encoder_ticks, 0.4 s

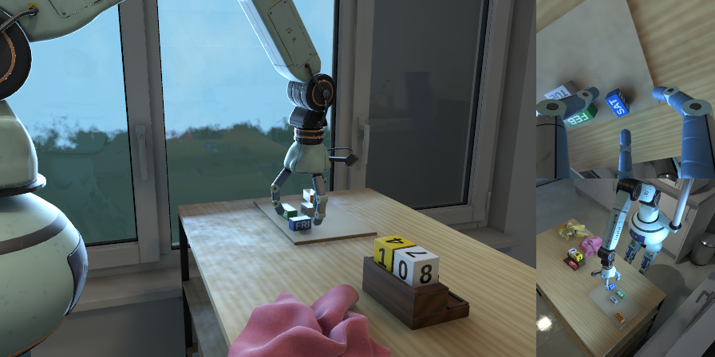R joints -12 46 92 4 34 156, 514 134 57, 0 7 -100, -85 -53 -4, 85, tips 0 -50 147, 44 25 147, -44 25 147. Torso joints 285. Base. Camera 98 -677 352, 37 90 -24, 93 -38 0
1910,2566,3098,2097,2440,3827,85,0,-50,147,44,25,147,-44,25,147,285,0,0,2048

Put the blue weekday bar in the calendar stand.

1908,2571,3098,2096,2434,3828,80,0,-45,147,40,23,147,-40,23,147,285,0,0,2048
